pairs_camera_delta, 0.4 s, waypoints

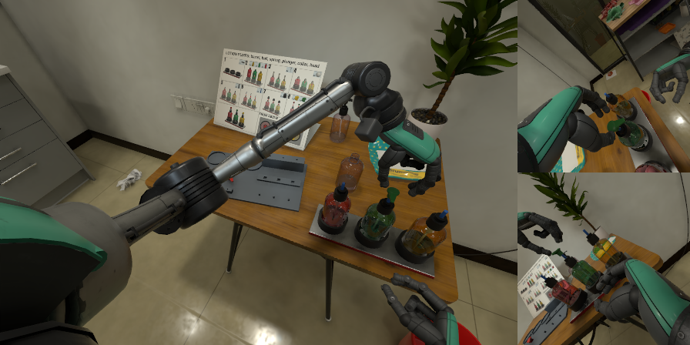R 264 222 445, -50 -49 72, 86 -40 33, 15, tips 15 32 124, 23 62 125, 6 62 125, -10 40 66, -21 39 60. L 275 24 447, 11 72 69, -92 -19 34, 33, tips 15 -23 125, 24 -71 125, 6 -71 125, -10 -40 66, -21 -39 59. Base. Head 27 39. Camera 1303, -5 -71 -71

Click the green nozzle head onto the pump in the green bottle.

R: position x=+0 y=+0 z=+0 rotation rx=+0.1 ry=+0.4 rz=+0.3 grip=+1 thumb thumb_x=+1 thumb_y=+0 thumb_z=+0 index index_x=+0 index_y=+0 index_z=+0 middle middle_x=+0 middle_y=+0 middle_z=+0 ring ring_x=+1 ring_y=+0 ring_z=+0 little little_x=+0 little_y=+0 little_z=-1 | L: position x=+1 y=+0 z=+0 rotation rx=-0.8 ry=+0.0 rz=+0.1 grip=-15 thumb thumb_x=+0 thumb_y=-9 thumb_z=-1 index index_x=+0 index_y=+7 index_z=+0 middle middle_x=+0 middle_y=+9 middle_z=+0 ring ring_x=+0 ring_y=+0 ring_z=-1 little little_x=+0 little_y=+0 little_z=+0 | base forward=+0 left=+0 turn_left=+0.0
